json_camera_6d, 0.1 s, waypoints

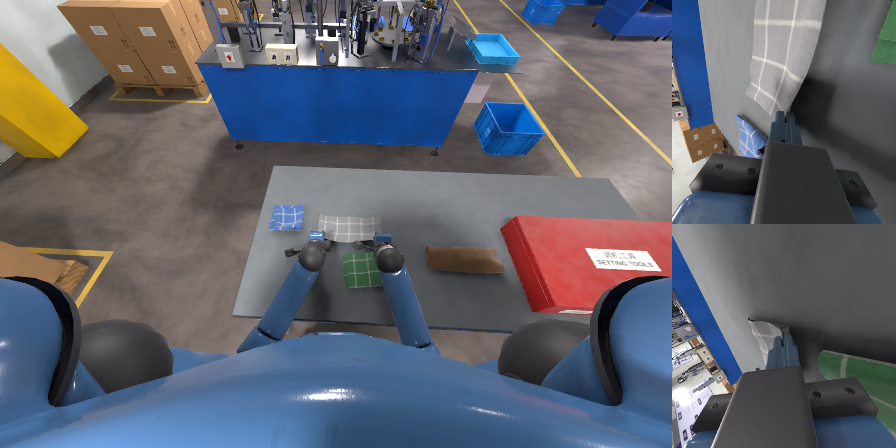R 157 62 850, 3 -19 98, -3 98 19, 2. L -62 55 854, 3 -20 98, -2 98 20, 2. Base. Head 0 58. Camera 1582, 0 -53 -85
{"right": {"position": [0.157, 0.062, 0.850], "rotation": [0.999, 0.030, -0.022, -0.025, 0.981, 0.192], "gripper": 0.002}, "left": {"position": [-0.062, 0.055, 0.854], "rotation": [0.999, 0.029, -0.022, -0.024, 0.980, 0.197], "gripper": 0.002}, "base": [0.000, 0.000, 0.000], "head": [-0.001, 1.013]}

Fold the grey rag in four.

{"right": {"position": [0.158, 0.061, 0.850], "rotation": [0.999, 0.030, -0.022, -0.025, 0.981, 0.193], "gripper": 0.001}, "left": {"position": [-0.062, 0.055, 0.854], "rotation": [0.999, 0.028, -0.025, -0.023, 0.983, 0.184], "gripper": 0.016}, "base": [-0.001, -0.001, 0.000], "head": [0.000, 1.013]}
